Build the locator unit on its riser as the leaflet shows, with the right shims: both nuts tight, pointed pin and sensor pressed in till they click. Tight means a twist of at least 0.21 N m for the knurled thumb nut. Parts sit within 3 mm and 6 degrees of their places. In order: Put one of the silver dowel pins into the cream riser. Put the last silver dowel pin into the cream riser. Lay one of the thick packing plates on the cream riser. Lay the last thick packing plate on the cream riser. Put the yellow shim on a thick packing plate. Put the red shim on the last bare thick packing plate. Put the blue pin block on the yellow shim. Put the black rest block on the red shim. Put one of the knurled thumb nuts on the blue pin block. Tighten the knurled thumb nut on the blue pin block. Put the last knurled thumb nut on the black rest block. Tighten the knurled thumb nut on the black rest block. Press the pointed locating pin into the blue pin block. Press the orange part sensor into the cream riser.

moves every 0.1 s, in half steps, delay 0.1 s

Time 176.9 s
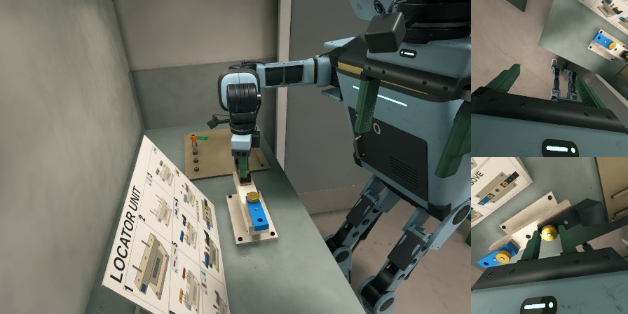C531 R502611413500600500503500600036e505564489 L549545326499600500463499593110e611527296

R500502500502382498500
R500500500502382500500
R500500500500382498500
R500500500500384498500
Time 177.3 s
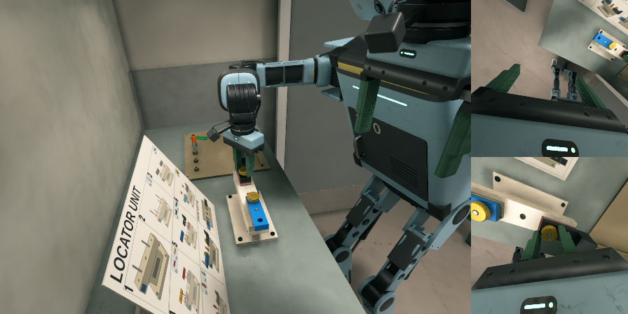C531 R502611413500600500425500566036e505563489 L549545326499600500463499593110e611527296

R500500500500382498500
R500500500500382500500e500492502
R500500500500382500500
R500500500502382498500
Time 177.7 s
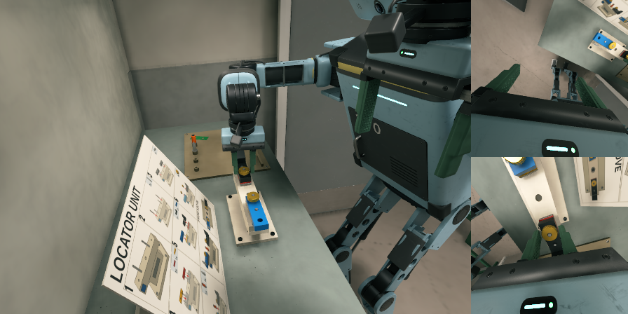C531 R502611413500600500401500485036e505563489 L549545326499600500463499593110e611527296

R500500500502382498500
R500500500500382498500
R500500500500382498500
R500500500500380500500
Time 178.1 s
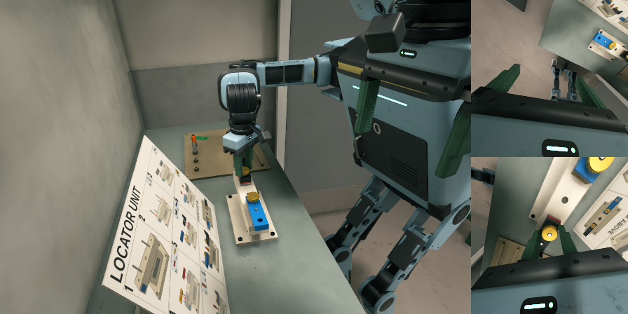C531 R502611413500600500447500415036e505563489 L549545326499600500463499593110e611527296

R500500500502382500500
R500500500502382498500
R500500498502382498500e500492502
R500500500500390498464
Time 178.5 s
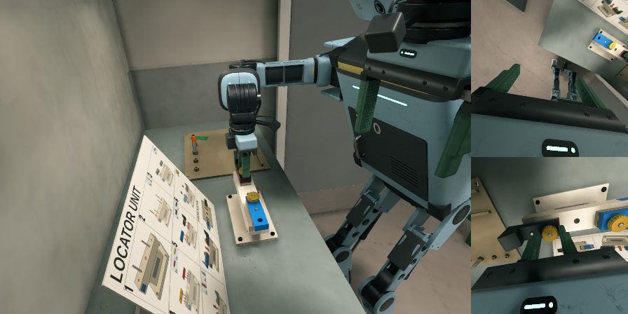C531 R502611413500600500531500405036e505563489 L549545326499600500463499593110e611527296

R500498500500432500500
R500500500500476500500
hold
R500500500500508500500
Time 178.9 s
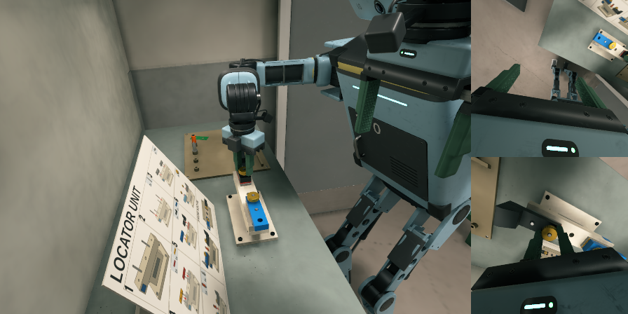C531 R502611413500600499575500434029e505562489 L549545326499600500463499593110e611527296

R500500500500544500500
R500500500500584502500
R500500500500604502500
R500500500500608502500
